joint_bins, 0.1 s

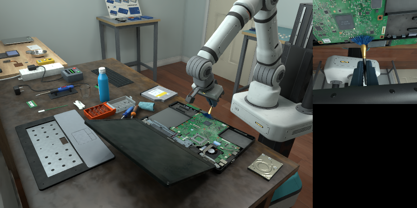R joints -14 25 106 -4 84 -5, 433 80 73, -53 -20 -82, 36 -93 0, 6. Torso joints 305. Base. Camera 1002 771 546, -36 -79 -49, -91 40 2

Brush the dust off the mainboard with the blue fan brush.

128 130 125 128 129 128 0 128 128 128 128
